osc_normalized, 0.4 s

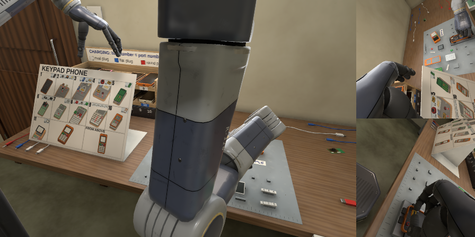R 286 -203 849, 0 0 -100, 8 100 0, 1, tips 18 35 106, 19 57 108, 6 44 64, -10 41 58, -22 42 52. L 429 196 1153, 0 0 -100, -42 91 0, 96, tips 15 12 123, 21 -106 124, 4 -106 125, -13 -107 122, -28 -104 102. Base. Camera -141 -245 1294, 83 25 -49, 29 -96 1

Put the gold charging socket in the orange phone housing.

[-0.006, -0.007, -0.045, 0.000, 0.000, 0.000, 1.00, 0.000, 0.000, 0.000, 0.000, 0.000, 0.000, 0.000, 0.000, 0.000, 0.000, 0.000, 0.000, 0.000, 0.000, 0.000, 0.000, 0.000, 0.000, 0.000, 0.000, 0.000, -1.00, 0.000, 0.000, 0.000, 0.000, 0.000, 0.000, 0.000, 0.000, 0.000, 0.000, 0.000, 0.000, 0.000, 0.000, 0.000, 0.000, 0.000, 0.000]
